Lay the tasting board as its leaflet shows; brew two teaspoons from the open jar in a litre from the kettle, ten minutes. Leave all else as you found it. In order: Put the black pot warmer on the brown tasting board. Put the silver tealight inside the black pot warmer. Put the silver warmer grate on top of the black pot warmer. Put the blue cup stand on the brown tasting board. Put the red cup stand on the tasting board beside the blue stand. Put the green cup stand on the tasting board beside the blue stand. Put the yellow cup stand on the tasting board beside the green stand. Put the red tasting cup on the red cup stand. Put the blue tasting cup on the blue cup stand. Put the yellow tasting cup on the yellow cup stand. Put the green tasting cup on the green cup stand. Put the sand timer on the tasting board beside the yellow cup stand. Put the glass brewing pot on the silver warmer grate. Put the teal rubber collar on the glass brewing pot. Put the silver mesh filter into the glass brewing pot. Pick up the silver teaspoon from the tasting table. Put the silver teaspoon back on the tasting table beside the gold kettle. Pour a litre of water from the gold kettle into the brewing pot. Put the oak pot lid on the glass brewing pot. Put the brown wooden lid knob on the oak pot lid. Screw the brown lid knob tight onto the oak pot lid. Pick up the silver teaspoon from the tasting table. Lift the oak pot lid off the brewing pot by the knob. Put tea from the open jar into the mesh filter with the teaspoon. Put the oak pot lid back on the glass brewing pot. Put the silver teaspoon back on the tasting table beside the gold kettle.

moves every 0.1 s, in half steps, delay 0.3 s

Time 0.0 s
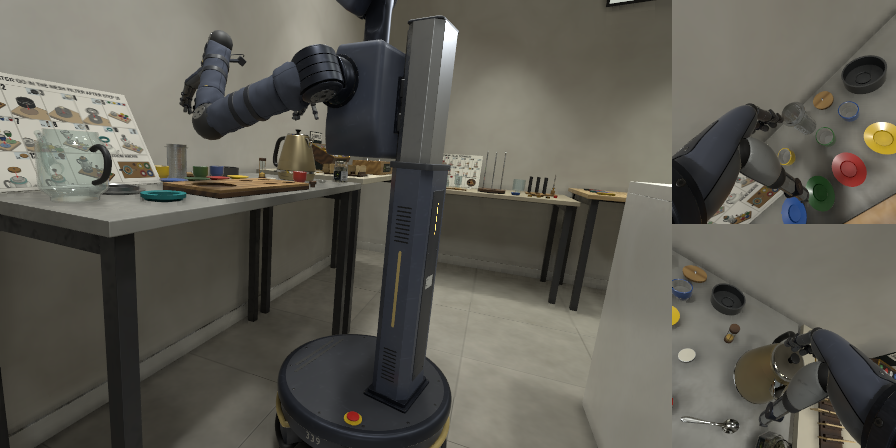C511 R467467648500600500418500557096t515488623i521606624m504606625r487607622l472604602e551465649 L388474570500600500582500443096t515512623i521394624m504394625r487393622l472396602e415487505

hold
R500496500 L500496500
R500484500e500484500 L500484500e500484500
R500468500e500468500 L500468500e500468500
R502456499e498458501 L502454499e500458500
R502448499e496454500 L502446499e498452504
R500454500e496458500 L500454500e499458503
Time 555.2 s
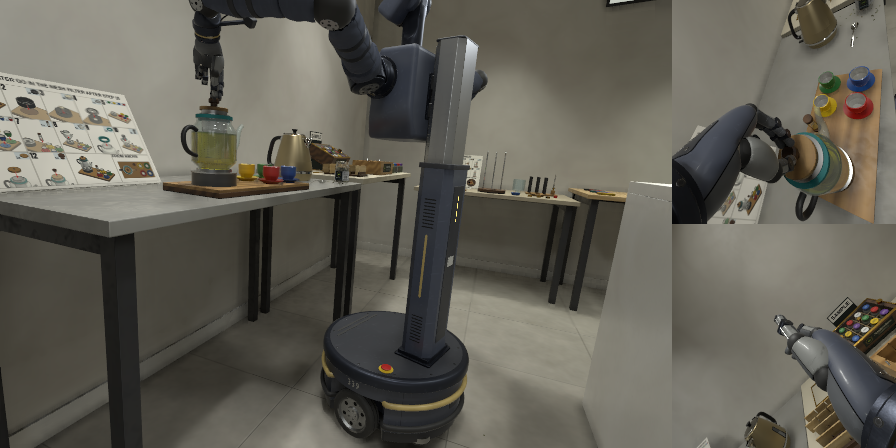C511 R579442735413491451454477586000t564596580i523580605m505584611r487579606l468568591e648415673 L417469508500600501523501403013t514469624i523444625m506438625r490459562l479460556e494426458

Lt500511500i501485500m500489500r500500501l500500501
Lt500516500i501480500m500487500r500500502l500500502
Lt500512501i500483501m500491500
Lt500504501i499494501r500500502l500500502
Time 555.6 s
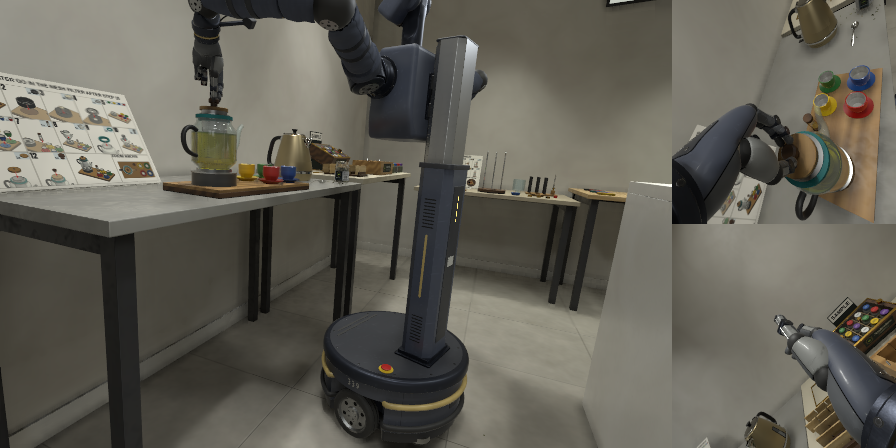C511 R578442735413492451454477586000t564596580i523580605m505584611r487579606l468568591e648415673 L417469508500600501523501403026t515475624i524436625m506432625r490459562l479460556e494426458

Li499501500
Lr500501501
L500498500r500501501l501500501
L500478500
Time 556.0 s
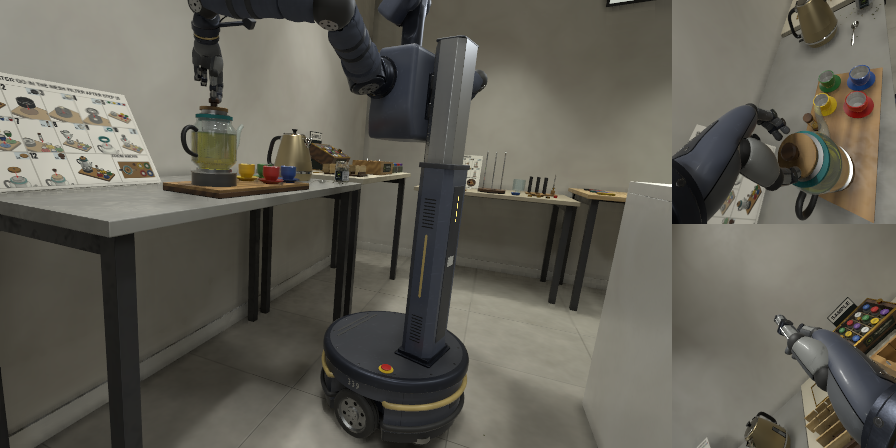C511 R578442735413492451454477586000t564596580i523580605m505584611r487579606l468568591e648415673 L417469508500600501523501403048t515485625i524421626m506423626r490459565l478460559e493426458

L502454499
L507462507
L516490518
L531516535
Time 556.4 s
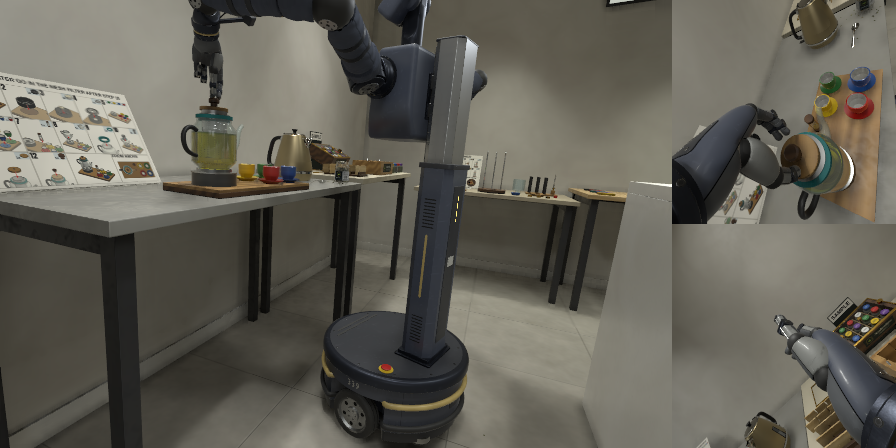C511 R578442735413492451454477586000t564596580i523580605m505584611r487579606l468568591e648415673 L417466507500600501523501403047t515484625i523423625m506423626r490460566l479461559e493426458

L549528552500498500500
L559534564
L563538567500498500500
L563540569500498500500
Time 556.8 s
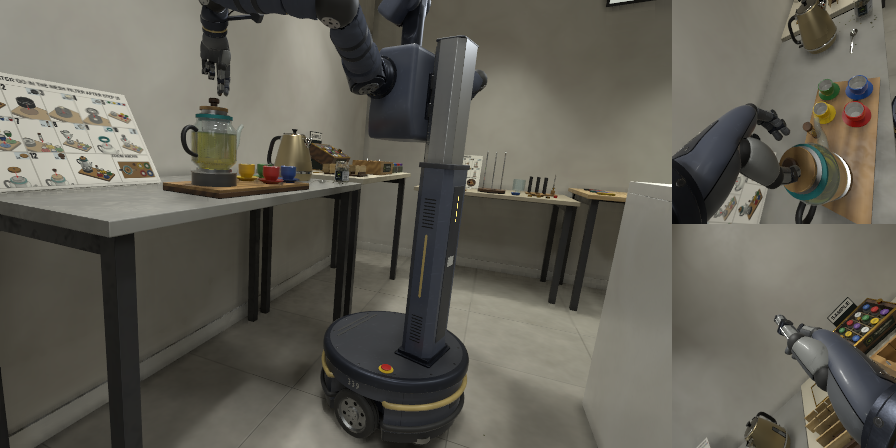C511 R578442735413492451454477586000t564596580i523580605m505584611r487579606l468568591e648415673 L422465513500600501523501403047t515484625i523423625m506423626r490460566l479461559e495425458

L561540568500498500500
L560540566500498500500
L558540563500498500500
L547532548
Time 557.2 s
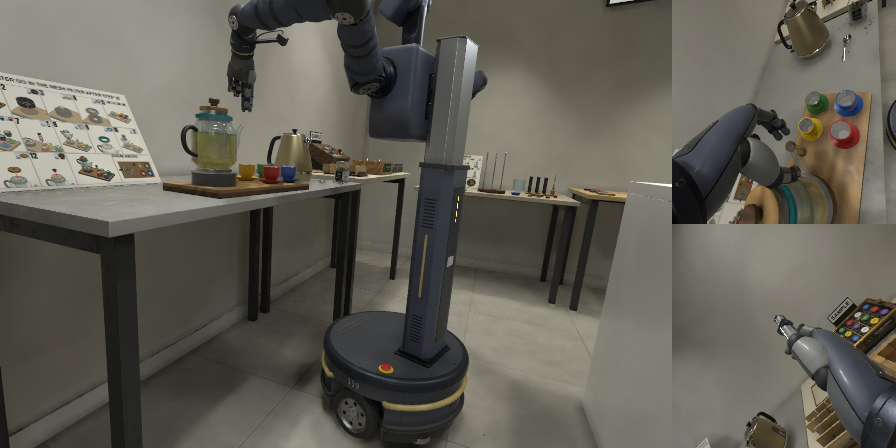C511 R578442735413492451454477586000t564596580i523580605m505584611r487579606l468568591e648415673 L436474528499600500525500403047t515484625i523423625m506423626r490460566l479461559e501423457

L530522533
L515512516
L506504506
hold
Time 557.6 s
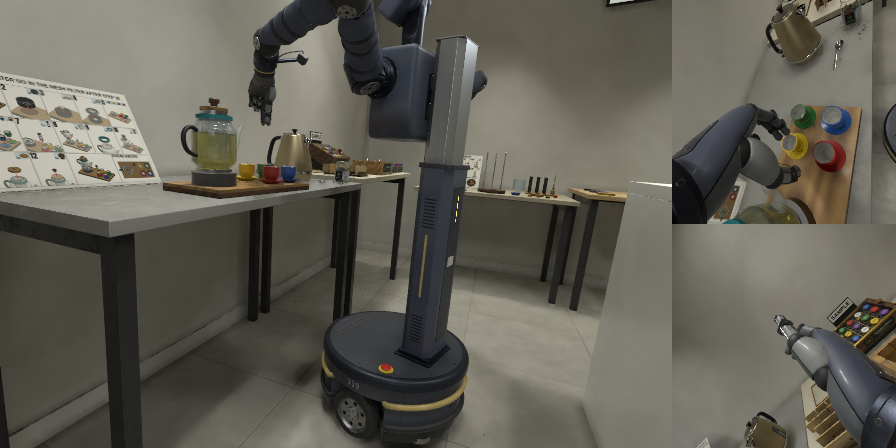C511 R578442735413492451454477586000t564596580i523580605m505584611r487579606l468568591e648415673 L447481540499600500526500403047t515484625i523423625m506423626r490460566l479461559e502420457

hold
hold
hold
L499500498
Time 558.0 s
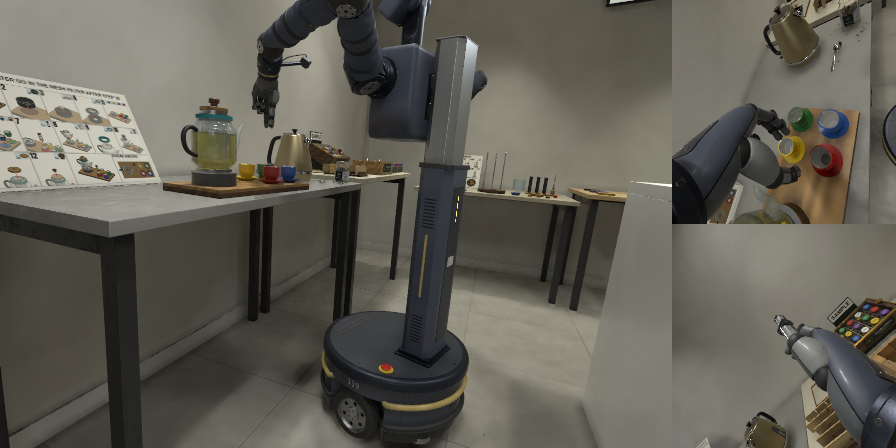C511 R578442735413492451454477586000t564596580i523580605m505584611r487579606l468568591e648415673 L448482542499600500526500403047t515484625i523423625m506423626r490460566l479461559e501420457

L498500497499498498500
hold
L498500501500500500500
hold
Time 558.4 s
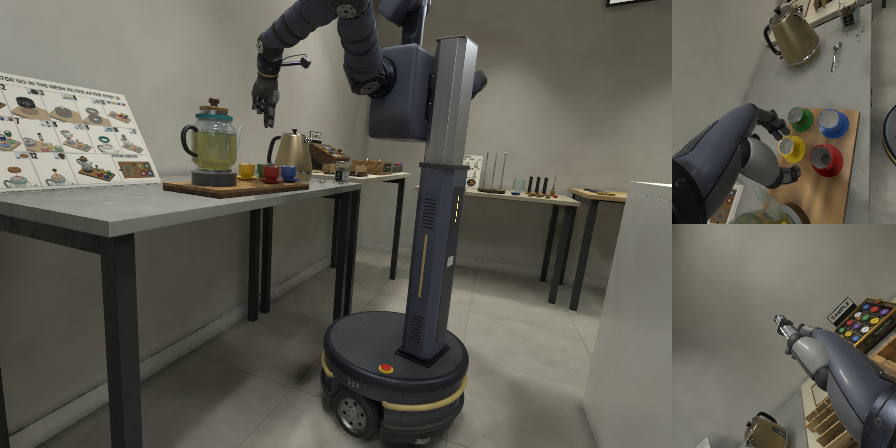C511 R578442735413492451454477586000t564596580i523580605m505584611r487579606l468568591e648415673 L448482542500600500526500404047t515484625i523423625m506423626r490460566l479461559e501420457

L500500500
B498500500
B488500500
L502500499 B473500500
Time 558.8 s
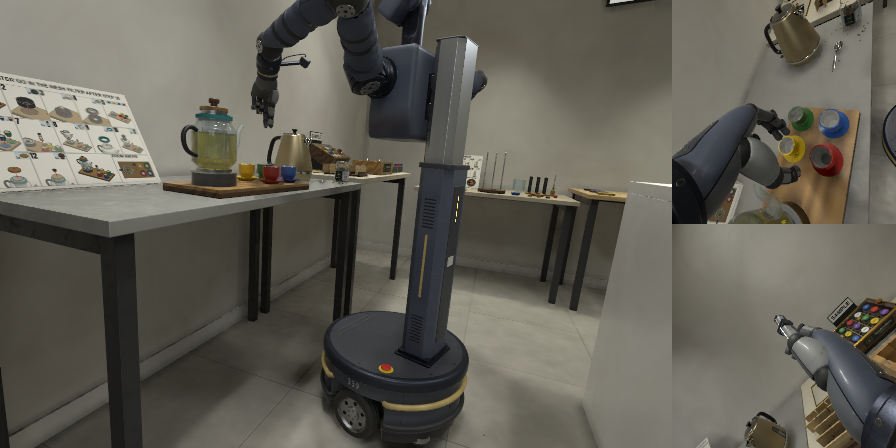C511 R578442735413492451454477586000t564596580i523580605m505584611r487579606l468568591e648415673 L448482542500600500527500404047t515484625i523423625m506423626r490460566l479461559e501420458

B459500500
B451500500
B450500500
B457500501
